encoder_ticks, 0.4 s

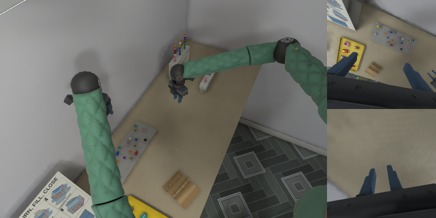R joints 54 70 -70 94 77 -76 -36, 721 -593 123, 0 0 -100, -86 52 0, 27. L joints 71 0 -51 70 56 -116 55, 889 -150 421, 0 0 -100, 0 -100 0, 110. Torso joints 835. Base. Camera 501 207 1123, 22 -56 -80, -94 -33 -2
2661,2849,1248,3114,2922,1185,1638,27,2860,2049,1463,2847,2681,725,2675,110,835,0,0,2048

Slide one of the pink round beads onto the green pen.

2689,2745,1227,3070,2884,1166,1748,24,2861,2049,1464,2848,2681,724,2676,110,834,0,0,2048
